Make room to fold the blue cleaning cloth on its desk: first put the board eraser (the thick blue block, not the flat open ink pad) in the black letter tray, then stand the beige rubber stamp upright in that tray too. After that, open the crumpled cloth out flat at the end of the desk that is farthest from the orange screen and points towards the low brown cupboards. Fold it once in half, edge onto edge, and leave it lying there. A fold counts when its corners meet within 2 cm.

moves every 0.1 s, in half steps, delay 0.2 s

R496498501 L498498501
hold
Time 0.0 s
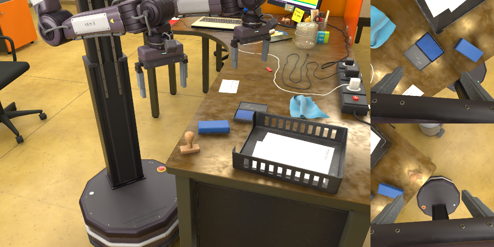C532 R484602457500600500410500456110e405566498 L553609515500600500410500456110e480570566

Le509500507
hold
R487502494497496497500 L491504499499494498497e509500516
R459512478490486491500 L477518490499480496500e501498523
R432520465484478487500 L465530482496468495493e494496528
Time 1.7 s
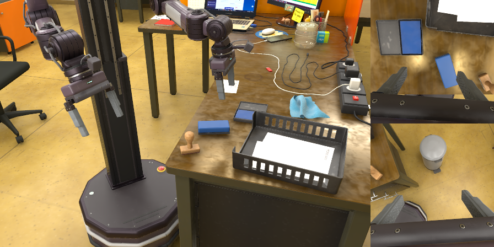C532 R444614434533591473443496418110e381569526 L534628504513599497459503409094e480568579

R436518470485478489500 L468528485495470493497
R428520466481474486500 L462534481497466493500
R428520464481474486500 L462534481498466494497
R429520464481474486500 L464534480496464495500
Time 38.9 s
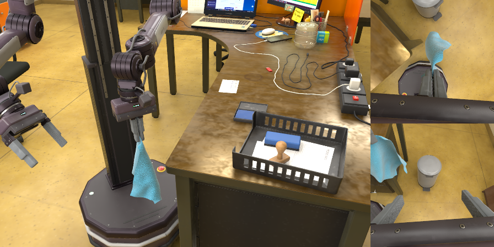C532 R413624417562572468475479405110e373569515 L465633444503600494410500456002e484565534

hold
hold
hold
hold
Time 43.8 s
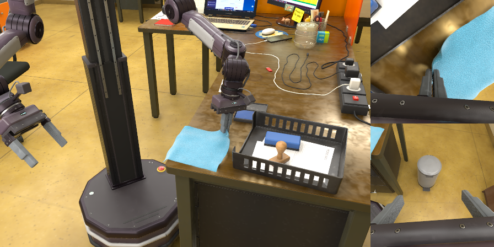C532 R413623418562572468475479405110e373569514 L532656485486599493411485456002e496569557

L533508523499500503500
L533508523499500503500
L530508522499500503500
L519506516499500503500
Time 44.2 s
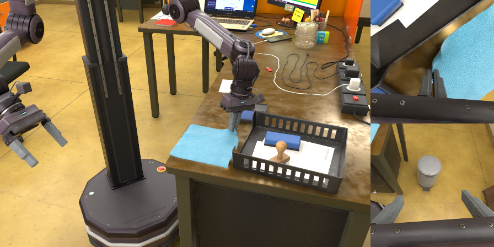C532 R413623418562572468475479405110e373569514 L539658489484598492412482456002e500569557

hold
hold
hold
hold
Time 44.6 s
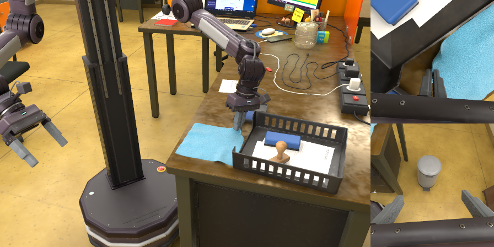C532 R413623418562572468475479405110e373569514 L542659491483598491412481456002e502568557

L498498501
L496498501
hold
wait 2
L500498500500500500530
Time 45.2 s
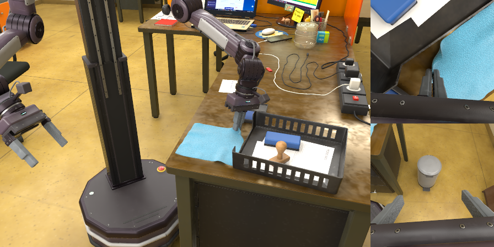C532 R413623418562572468475479405110e373569514 L541659491483598491412481456002e501568557

hold
hold
hold
hold
hold
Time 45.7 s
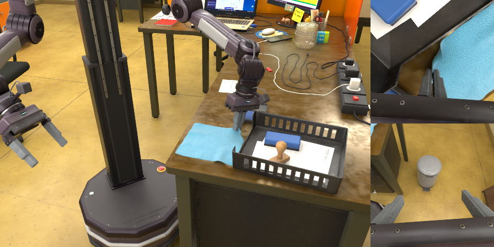C532 R413623418562572468475479405110e373569514 L541659491483598492412481456012e502568557

hold
hold
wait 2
L498476501
L498456501501500497491
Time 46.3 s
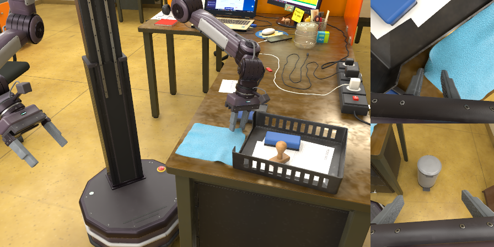C532 R413623418562572468475479405110e373569514 L541659491483598492412481456032e502568557

L495460498505500491500
L488474492509500484482
L483480485511500478500
L481484484511500478500
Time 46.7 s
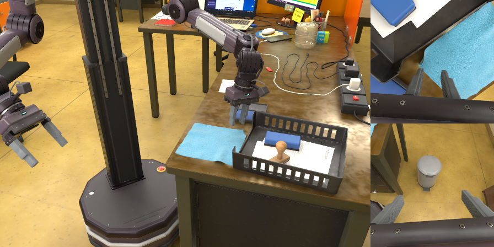C532 R413623418562572468475479405110e373569514 L540651490490599495411489456032e498569559

L487490490506500487500
L496496500502500495500
L499500503
hold
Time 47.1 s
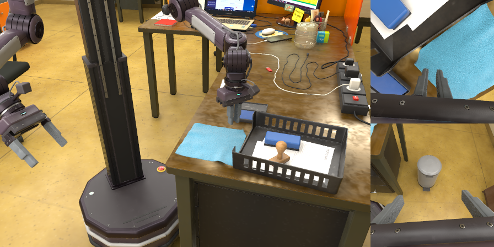C532 R413623418562572468475479405110e373569514 L538649487500600500410500456014e499569562

hold
hold
L504522500500500496500
L510544503503500492497
L512546504505500491500
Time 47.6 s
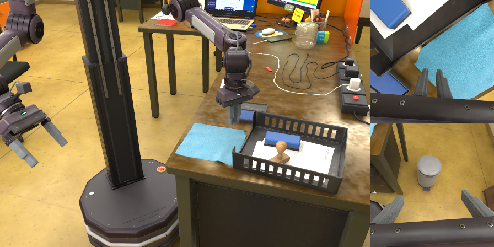C532 R413623418562572468475479405110e373569514 L538649487501600500410501456014e501569562

L510536503501500493500
L503528503500500496500
L503522503499500498511
L506510504
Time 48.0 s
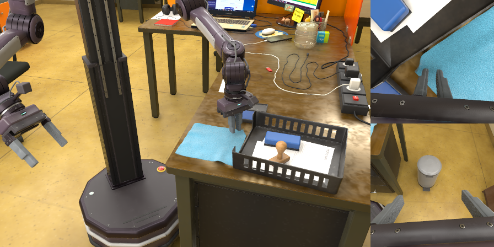C532 R413623417562572468475479405110e373569514 L540659488506600503411507456011e506567561

L507502508500500500521
L509502507
L509502507500500500524
L507502508
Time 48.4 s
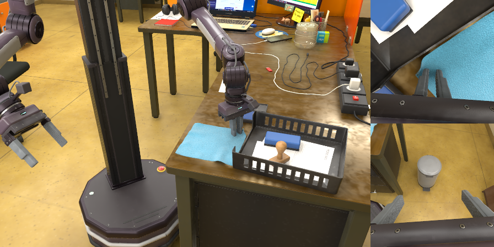C532 R413623418562572468475479405110e373569514 L542661488507600503411507455026e507567560

L507502508
hold
hold
hold
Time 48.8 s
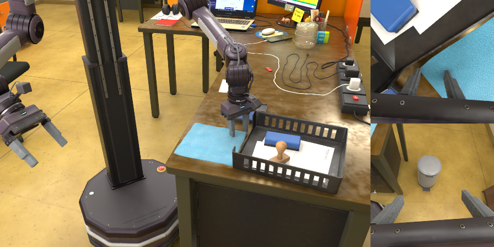C532 R413624418562572468475479405110e373569514 L544661489506600503411507456043e507567560

L500498504
L497480503
L496458500
L493448499
L493452499
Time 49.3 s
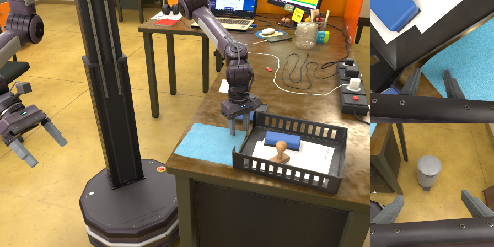C532 R413623417562572468475479405110e373569514 L543658489507600503411507456043e506568562

L496470500
hold
hold
hold
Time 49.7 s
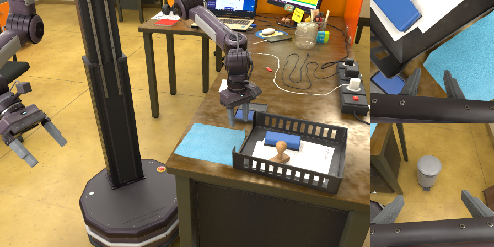C532 R413623418562572468475479405110e373569514 L542650489507600503411507455043e503568563

L467496487500486500500
L433494473498474501500
L418492468498468501500
L420492467499468503500
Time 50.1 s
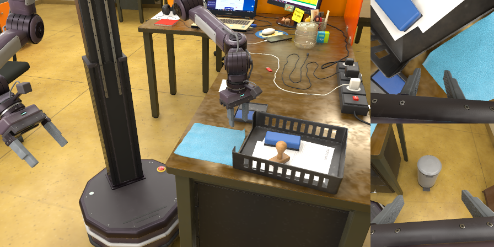C532 R413623418562572468475479405110e373569514 L538650487506600503414507449043e500569563

L422494467499468503500
L422494467498468501500
L423494469498468501500
L425494468498468501500
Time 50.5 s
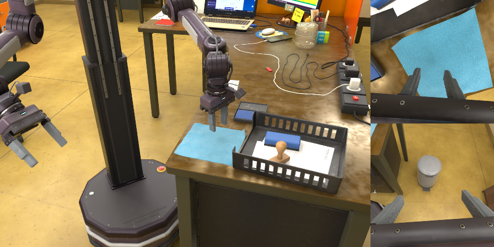C532 R413623418562572468475479405110e373569514 L520649479504600504429506430043e494570560

L423492469498468501500
L423492469498468501500
L423494469498468501500
L430494470498470501500
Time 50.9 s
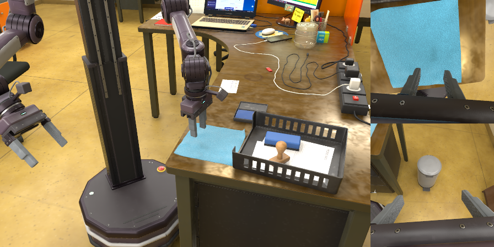C532 R413623417562572468475479405110e373569514 L503647472503600504448505414043e489570556

L457496483499482503500
L486498497
L501500502500500500500
hold
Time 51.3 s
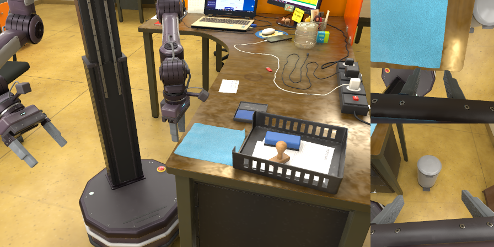C532 R413624417562572468475479405110e373569514 L491646466501600503464504407043e486570553

hold
hold
hold
hold
L501498504
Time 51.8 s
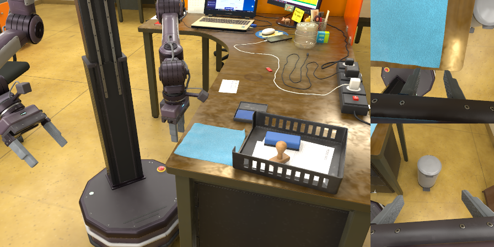C532 R413624417562572468475479405110e373569514 L491646466502600503464504407043e487570552

hold
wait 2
L503528501
L504556499
L506562498500502500500
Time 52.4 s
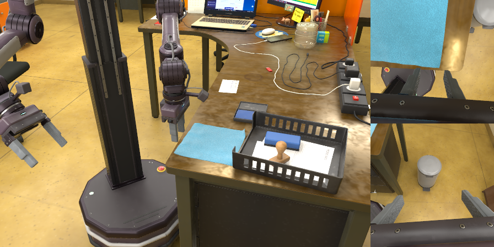C532 R413623417562572468475479405110e373569514 L492647466502600503464504407043e487570552

L504552499
L503536501
L501522502
L501510502
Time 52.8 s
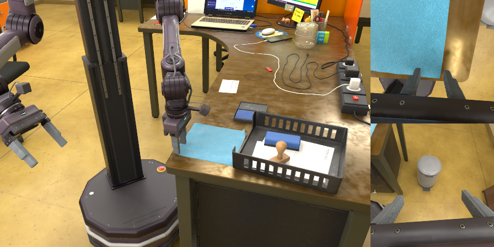C532 R413624417562572468475479405110e373569514 L492660466502600504463504407043e487569547

hold
hold
hold
L499504503500500500460
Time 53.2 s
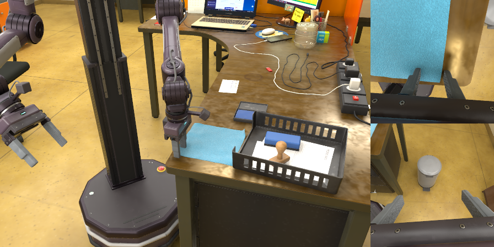C532 R413623418562572468475479405110e373569514 L492661466502600503463504407043e487569546

L500504504500500500460
L500504504500500500460
hold
L501504504500500500490
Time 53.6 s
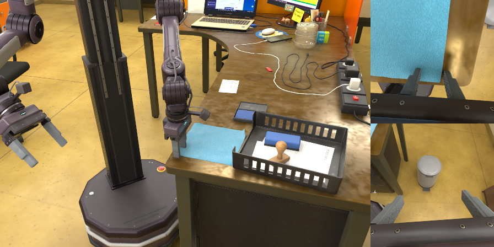C532 R413623418562572468475479405110e373569514 L492661465501600503463503407040e487569546

L501504502500500500491
L501504504500500500495
hold
hold
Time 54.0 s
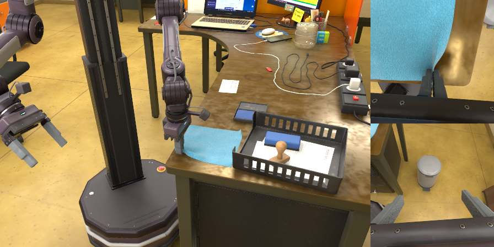C532 R413623418562572468475479405110e373569514 L492661465502600503463504407003e487569546

hold
hold
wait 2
L503480512494494502500e503504525
L504458520491488504500
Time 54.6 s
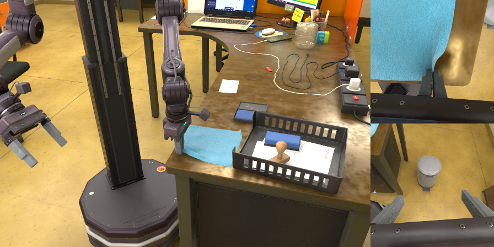C532 R413623418562572468475479405110e373569514 L492661465501600503463503407003e487569546

L507446529487488505500
L511446539485490506500
L515452552483494505500
L518460562483498505500
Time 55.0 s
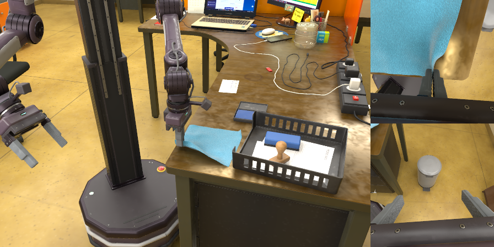C532 R413624417562572468475479405110e373569515 L493653470498600495470495405003e484570561

L522478566484500504500
L522496565484500504500
L518510562486500503500
L516520556489500504500
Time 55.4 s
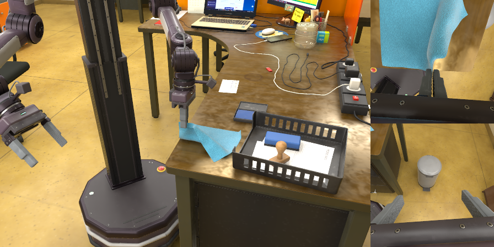C532 R413623418562572468475479405110e373569514 L497646483495598483472482406003e476568578

L513526544493500503500
L509528533496500501500
L508530525
L506530521
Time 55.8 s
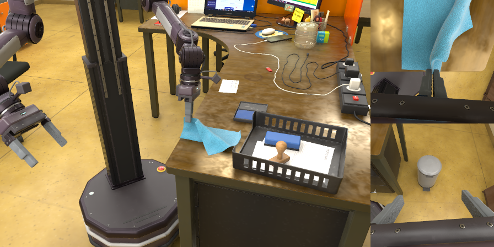C532 R413623418562572468475479405110e373569514 L500651493493597476472475407003e470565583

L504518511
hold
hold
L499498503
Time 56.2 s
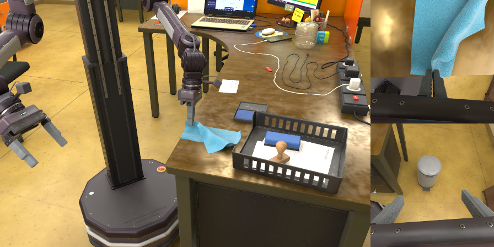C532 R413623417562572468475479405110e373569514 L502656496493597476472475407003e471565584

L500500504
L502506510498500501500
L507512517
L506516519
L505514517
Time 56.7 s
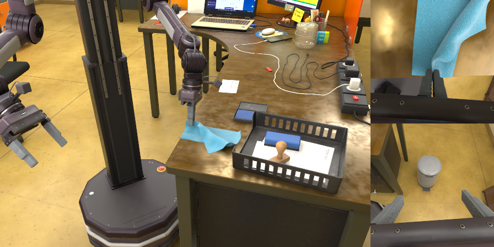C532 R413623417562572468475479405110e373569514 L502657498492597475472474407003e471565584

L504508511
hold
hold
hold
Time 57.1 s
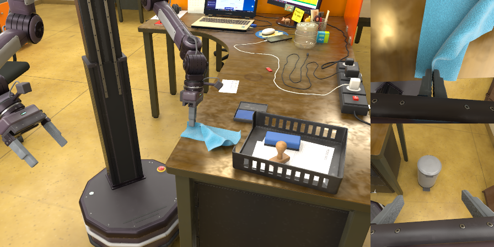C532 R413623418562572468475479405110e373569514 L503659500492597475472474407003e471565585

hold
L499498503500500500521
hold
hold
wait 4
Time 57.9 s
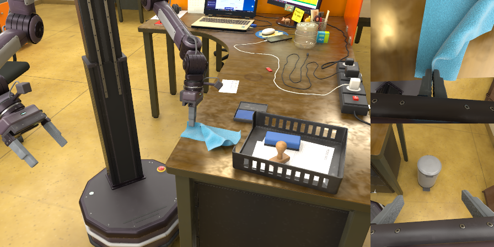C532 R413623418562572468475479405110e373569514 L503659500492597476472474407003e471565585

hold
hold
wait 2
L504464509
L507432512499500498504
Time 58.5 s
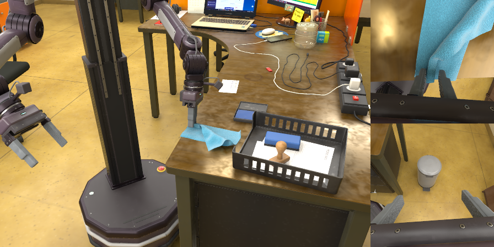C532 R413623418562572468475479405110e373569514 L503659500492597475472474407024e471565585

L513432490505506496500
L520450459513512495510
L528470431517518493500
L532488414519520493515
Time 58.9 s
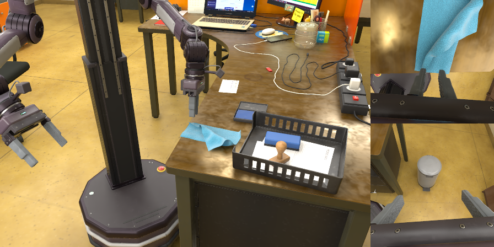C532 R413623418562572468475479405110e373569514 L505646497494598480468479408024e471565584

L532494407519522493500
L530494408518522491506
L529494411518520491500
L527494418518518491500
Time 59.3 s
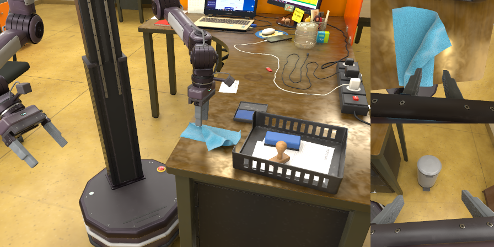C532 R413624417562572468475479405110e373569514 L512644477498600494452494412045e486570564

L519494449510512494500
hold
hold
hold
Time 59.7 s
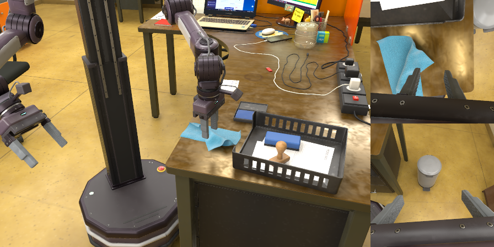C532 R413624417562572468475479405110e373569515 L517644465502600503445504417045e494569549

hold
hold
hold
L500498500
